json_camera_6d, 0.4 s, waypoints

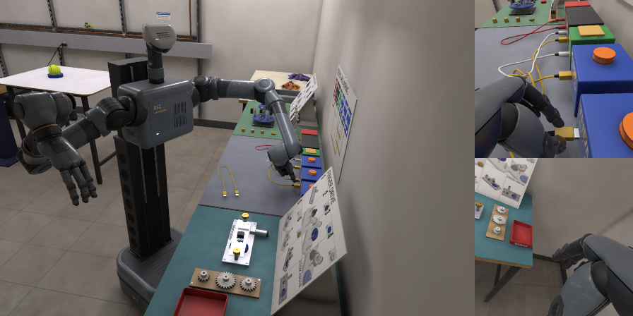R -419 75 842, -4 89 46, 78 32 -54, 96, tips 17 -13 122, 29 106 123, 6 107 125, -18 107 121. L 249 91 1449, 48 79 39, 16 35 -92, 1, tips 16 -34 123, 24 -58 125, 6 -45 64, -14 -42 56. Base. Camera 789, 4 -89 -46
{"right": {"position": [-0.419, 0.075, 0.842], "rotation": [0.628, -0.337, 0.701, 0.777, 0.320, -0.542], "gripper": 0.096, "thumb": [0.017, -0.013, 0.122], "index": [0.029, 0.106, 0.123], "middle": [0.006, 0.107, 0.125], "ring": [-0.018, 0.107, 0.121]}, "left": {"position": [0.249, 0.091, 1.449], "rotation": [0.864, -0.502, -0.041, 0.161, 0.352, -0.922], "gripper": 0.001, "thumb": [0.016, -0.034, 0.123], "index": [0.024, -0.058, 0.125], "middle": [0.006, -0.045, 0.064], "ring": [-0.014, -0.042, 0.056]}, "base": [0.000, 0.000, 0.000]}

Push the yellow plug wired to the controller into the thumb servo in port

{"right": {"position": [-0.418, 0.075, 0.842], "rotation": [0.628, -0.337, 0.701, 0.777, 0.320, -0.542], "gripper": 0.096, "thumb": [0.017, -0.013, 0.122], "index": [0.029, 0.106, 0.124], "middle": [0.006, 0.107, 0.125], "ring": [-0.018, 0.107, 0.121]}, "left": {"position": [0.257, 0.094, 1.446], "rotation": [0.840, -0.542, 0.029, 0.253, 0.344, -0.904], "gripper": 0.000, "thumb": [0.023, -0.059, 0.112], "index": [0.022, -0.032, 0.111], "middle": [0.006, -0.045, 0.064], "ring": [-0.013, -0.042, 0.057]}, "base": [0.000, 0.000, 0.000]}
